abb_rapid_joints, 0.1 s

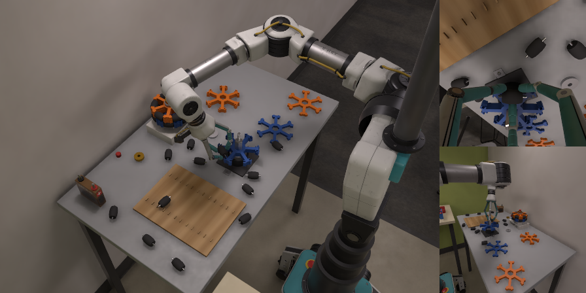R joints 98 12 -103 78 -80 101 -54, 487 -11 880, -21 -32 -93, 50 -85 18, 28, tips 0 -20 199, 16 9 199, -20 11 200. Torso joints 304. Base. Camera 15 735 1931, 35 -55 -76, -84 -54 0
MoveAbsJ [98.3,11.6,-103.2,77.5,-80.5,100.8,-54.0], vmax, fine, tool0;
g_MoveTo 27.8;
Set_thumb [0.0,-19.6,199.2];
Set_index [15.9,9.1,199.4];
Set_middle [-20.1,11.3,199.7];
Set_torso [304.4];
Set_base [0.0,0.0,0.0];

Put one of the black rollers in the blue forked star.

MoveAbsJ [97.9,11.5,-103.4,77.3,-80.8,100.4,-54.1], vmax, fine, tool0;
g_MoveTo 13.2;
Set_thumb [0.0,-16.3,198.7];
Set_index [10.0,8.6,198.2];
Set_middle [-11.8,6.4,197.9];
